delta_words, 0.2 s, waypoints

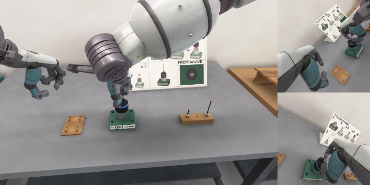R -57 376 481, 3 100 4, 23 -5 97, 9, tips 24 37 133, 26 79 136, 9 54 93. L -288 329 460, 0 100 0, -34 0 -94, 13, tips 24 -35 133, 26 -82 136, 9 -55 93. Camera 1343, 1 58 81, 100 -1 0

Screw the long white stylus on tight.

R left 1 up 1 away 2 ccw 29 tipleft 1 open 1t500500501m500500500 L up 1 tipleft 1t500501500m499500500
